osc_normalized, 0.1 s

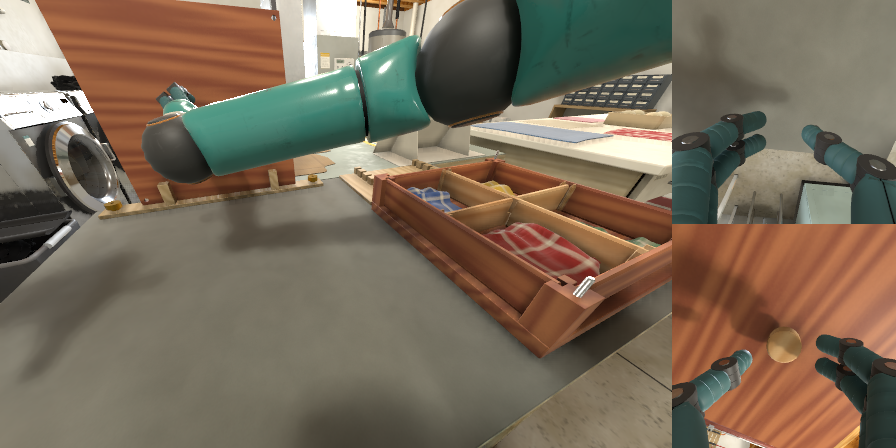R 725 -58 189, 99 -14 2, 7 57 82, 56, tips 0 -37 145, 12 36 146, -12 36 147. L 436 173 111, 0 0 -100, -100 8 0, 31, tips 0 25 146, 12 -23 146, -12 -24 147. Base. Head -30 32. Camera 186 -45 249, 73 -42 -53, -50 -87 0

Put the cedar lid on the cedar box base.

[0.015, -0.003, 0.000, 0.000, 0.000, 0.000, 0.10, 0.000, 0.000, 0.000, 0.000, 0.000, 0.000, 0.000, 0.000, 0.000, 0.000, 0.000, 0.000, 0.000, 0.000, 0.000, 0.51, 0.000, 0.000, 0.000, 0.000, 0.000, 0.000, 0.000, 0.000, 0.000, 0.000, 0.000, 0.000, 0.000, 0.000]
